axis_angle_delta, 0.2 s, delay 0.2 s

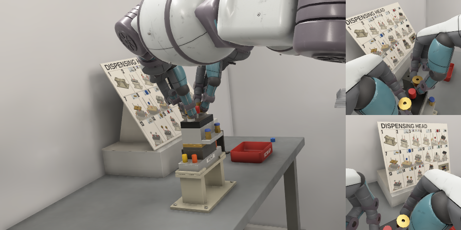R 798 247 232, 24 33 -91, 81 -59 0, 12, tips 21 34 153, 23 78 155, 9 54 92. L 788 321 231, -23 -33 -92, -81 59 -1, 9, tips 22 -38 153, 23 -80 155, 9 -54 93. Camera 199 1113 404, 61 -77 -18, -79 -60 -11

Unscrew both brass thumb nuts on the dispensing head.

right position: 0.0 -0.1 0.1; rotation: -0.01 0.02 1.00 26.3; gripper: 0.0; thumb: 0.1 1.2 -0.3; index: 0.1 -0.9 -0.3; middle: 0.0 0.0 -0.6
left position: -0.3 0.0 0.1; rotation: -0.01 0.02 1.00 26.3; gripper: 0.0; thumb: 0.1 -0.9 -0.3; index: 0.2 1.1 -0.3; middle: 0.0 0.0 -0.7
